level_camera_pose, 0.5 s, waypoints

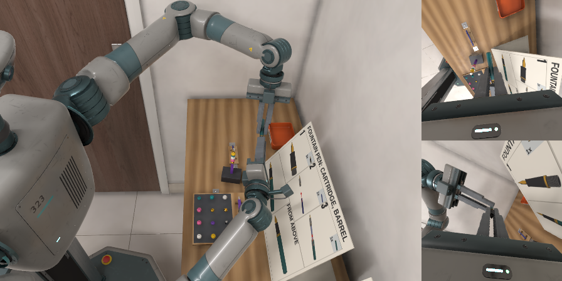R 167 752 681, 17 0 99, 27 96 -5, 9. L 174 745 734, -4 98 -18, 99 0 -17, 11. Base. Camera 978, 1 74 68, 100 -1 0
R542688420517500599527596495009 L543686434496598482599500483011 B500500500

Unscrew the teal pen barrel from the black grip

R541688420517500599515599497024 L544686434497598482599500483000
